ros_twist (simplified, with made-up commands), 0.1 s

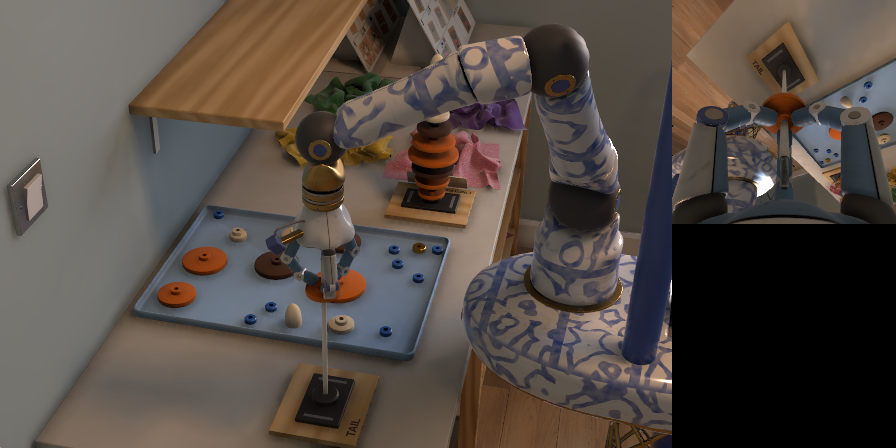R 405 255 241, 0 0 -100, 50 -87 0, 16, tips 0 -17 132, 14 10 132, -12 8 131. Base. Camera -33 1492 1184, 27 -80 -54, -95 -32 -1

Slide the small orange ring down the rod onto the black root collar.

twist: {linear: {x: 0.000, y: 0.000, z: 0.000}, angular: {x: 0.00, y: 0.00, z: 0.00}}
gripper: {position: 0.018}
thumb: {thumb_x: 0.000, thumb_y: 0.000, thumb_z: 0.000}
index: {index_x: 0.001, index_y: 0.010, index_z: 0.001}
middle: {middle_x: 0.000, middle_y: 0.010, middle_z: 0.001}
cmd_vel: {linear: {x: 0.000, y: 0.000}, angular: {z: 0.00}}
